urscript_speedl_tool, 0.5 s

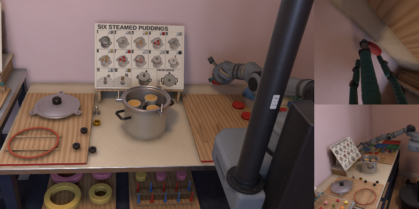R 371 782 1529, 6 53 84, -4 85 -53, 70. Base. Camera 864, 4 54 84, 100 -7 0

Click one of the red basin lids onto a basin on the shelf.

speedl(in_tool([-0.054, -0.087, -0.129, -0.01, 0.00, 0.00]), a=5)
rq_move(122)
set_base([0.000, 0.000, 0.000])
